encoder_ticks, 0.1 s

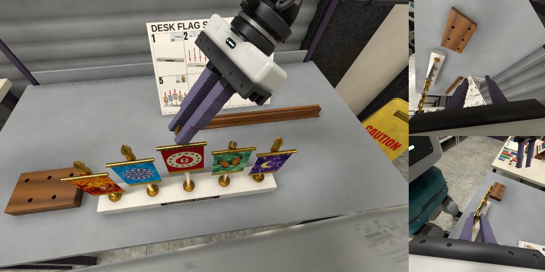R joints 109 45 -97 118 -50 57 -42, 333 -6 291, -18 62 -76, 96 28 0, 17. L joints 85 93 -77 97 123 -69 -51, 461 411 263, 42 -53 -74, 78 62 0, 51. Torso joints 348. Base. Head -10 55. Camera 141 -12 546, 56 -10 -82, -17 -99 0
3288,2559,945,3394,1482,2699,1573,17,3012,3101,1168,3154,3446,1265,1470,51,348,0,0,2048,1936,2674

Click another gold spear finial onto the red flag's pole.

3285,2558,941,3395,1475,2695,1574,0,3011,3100,1168,3152,3446,1264,1470,51,348,0,0,2048,1936,2674
